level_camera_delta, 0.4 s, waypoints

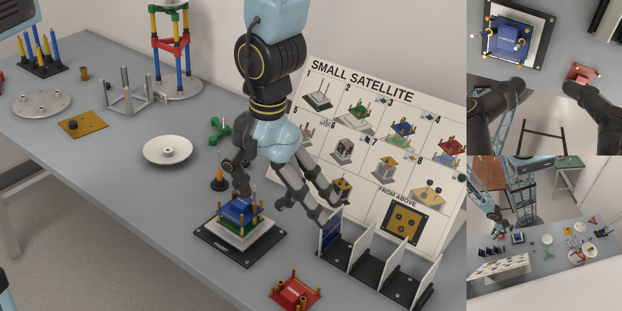R 54 609 717, 0 100 1, 88 1 -47, 47, tips 0 -36 176, 30 124 158, 0 34 178, -30 125 157. Base. Camera 774, 0 59 81, 100 0 0

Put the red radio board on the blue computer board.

R521528459498587501499t500501500i500501500m500499500r500500500 B500500500
